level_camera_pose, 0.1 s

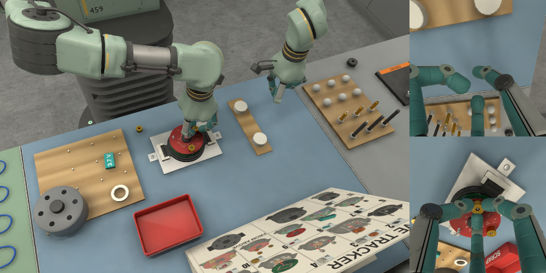R 31 660 417, 0 100 0, 44 0 -90, 13, tips 0 -15 145, 13 7 145, -13 6 145. L 258 641 534, 1 100 0, -69 1 72, 9, tips 0 0 147, 16 -10 108, -16 -10 109. Base. Camera 721, 7 86 51, 100 -8 0
R508665354500600500544500410013t500500500i500500500m500500500 L565660384501600500431501572009t500500500i500500500m500500500 B500500500

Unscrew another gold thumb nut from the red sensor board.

R508665354500600500577500437000t500505498i493495497m509498496 L565660384501600500431501572010m500500501
